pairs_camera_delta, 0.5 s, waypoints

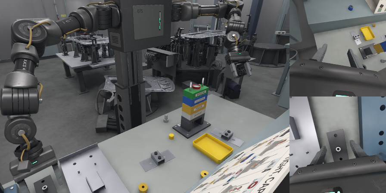R -311 288 543, 19 95 26, -77 30 -56, 76. L 504 -115 898, 11 94 -32, -99 8 -11, 66. Base. Camera 528, -2 -89 -45

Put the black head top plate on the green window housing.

R: position x=+0 y=+11 z=+6 rotation rx=-0.2 ry=+0.0 rz=+0.0 | L: position x=+0 y=+0 z=+0 rotation rx=+0.0 ry=+0.1 rz=+0.0 | base forward=+0 left=+0 turn_left=+0.0
